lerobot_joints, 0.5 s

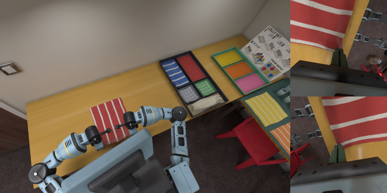R joints 126 33 -82 112 -76 99 -9, 429 -113 881, -15 0 -99, 99 0 -15, 2. L joints 126 32 -82 112 -76 99 -8, 428 108 883, -15 0 -99, -99 0 15, 2. Torso joints 297. Base. Camera 168 -48 1943, 41 -22 -89, -41 -91 4
{"right_j1.pos": 125.9, "right_j2.pos": 32.9, "right_j3.pos": -82.5, "right_j4.pos": 112.2, "right_j5.pos": -76.4, "right_j6.pos": 98.7, "right_j7.pos": -9.0, "right_grip.pos": 2, "left_j1.pos": 126.2, "left_j2.pos": 31.8, "left_j3.pos": -82.4, "left_j4.pos": 111.7, "left_j5.pos": -76.2, "left_j6.pos": 99.0, "left_j7.pos": -8.4, "left_grip.pos": 2, "t1.pos": 296.7, "forward.pos": 0.0, "left.pos": 0.0, "turn_left.pos": 0.0}

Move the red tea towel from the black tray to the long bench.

{"right_j1.pos": 124.1, "right_j2.pos": 33.6, "right_j3.pos": -84.0, "right_j4.pos": 115.2, "right_j5.pos": -80.5, "right_j6.pos": 96.4, "right_j7.pos": -7.5, "right_grip.pos": 2, "left_j1.pos": 124.5, "left_j2.pos": 32.8, "left_j3.pos": -84.9, "left_j4.pos": 114.7, "left_j5.pos": -80.6, "left_j6.pos": 95.4, "left_j7.pos": -7.4, "left_grip.pos": 2, "t1.pos": 297.2, "forward.pos": 0.0, "left.pos": 0.0, "turn_left.pos": 0.0}
